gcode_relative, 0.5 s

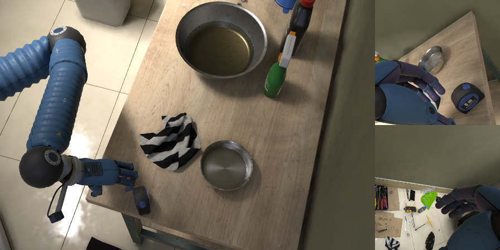R 689 103 1106, 0 0 -100, 100 0 0, 116, tips 15 -27 139, 23 111 142, 6 111 142, -11 111 137. L 403 706 1021, 2 8 -100, -26 -96 -8, 66, tips 15 0 143, 23 -82 142, 6 -82 142, -10 -83 137. Camera 746 693 2107, -35 22 -91, 47 88 4

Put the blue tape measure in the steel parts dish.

T1 G91 G1 X0.0 Y0.7 Z-0.5
T2 G91 G1 X-0.3 Y7.5 Z-40.6 A0.0 B-0.2 C1.7 S66.5
